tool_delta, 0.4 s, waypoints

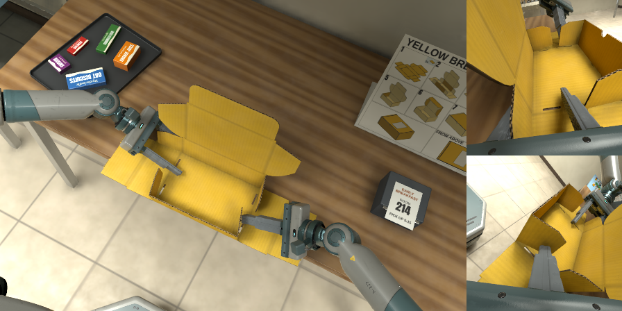R 128 1042 337, -75 56 36, 0 -53 85, 0. L -48 1062 510, 80 49 -36, -42 1 -91, 65. Base. Camera 1861, 8 89 45, 100 -9 0

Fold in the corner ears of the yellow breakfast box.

R522499530504504496500 L495501503501499501499 B500500500
